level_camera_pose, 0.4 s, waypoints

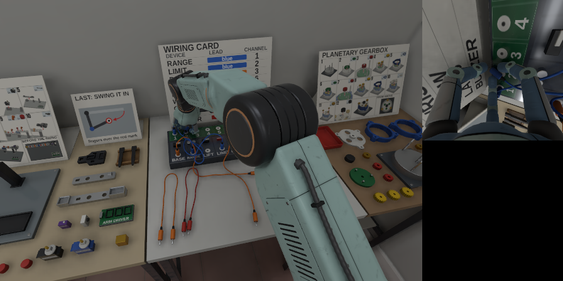R -90 540 604, -6 93 37, -36 32 -87, 22, tips 0 -19 146, 16 10 146, -16 9 146. Base. Camera 598, 0 72 70, 100 0 0
R477635401494593537464532413022t500500500i500500500m500500500 B500500500

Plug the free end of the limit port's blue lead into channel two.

R478635400499590543470540414022t500501500m500501500
